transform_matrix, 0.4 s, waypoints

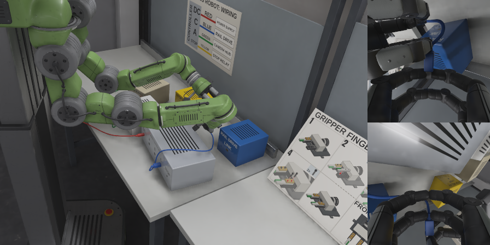R 561 -14 943, -5 73 -68, -61 52 60, 0, tips 18 -5 133, 18 6 133, -18 9 131, -18 -9 131. L 631 3 984, 66 -58 -48, 19 74 -64, 2, tips 18 8 130, 18 -10 129, -18 -5 129, -18 5 129. Base. Camera 301 -1134 1726, 13 81 -57, 99 -11 7
right matrix: -0.789 -0.613 -0.046 0.561 -0.445 0.516 0.732 -0.014 -0.425 0.598 -0.680 0.943; gripper: 0.000; thumb: 0.018 -0.005 0.133; index: 0.018 0.006 0.133; middle: -0.018 0.009 0.131; ring: -0.018 -0.009 0.131
left matrix: -0.728 0.191 0.658 0.631 -0.330 0.744 -0.581 0.003 -0.601 -0.641 -0.478 0.984; gripper: 0.002; thumb: 0.018 0.008 0.130; index: 0.018 -0.010 0.129; middle: -0.018 -0.005 0.129; ring: -0.018 0.005 0.129
base: 0.000 0.000 0.000

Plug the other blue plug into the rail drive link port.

right matrix: -0.789 -0.613 -0.047 0.562 -0.445 0.516 0.732 -0.014 -0.425 0.598 -0.680 0.943; thumb: 0.018 0.000 0.128; index: 0.018 -0.003 0.127; middle: -0.018 0.002 0.127; ring: -0.018 -0.001 0.128
left matrix: -0.728 0.191 0.658 0.630 -0.331 0.744 -0.581 0.003 -0.600 -0.641 -0.479 0.984; gripper: 0.003; thumb: 0.018 0.009 0.130; index: 0.018 -0.011 0.129; middle: -0.018 -0.006 0.129; ring: -0.018 0.006 0.129
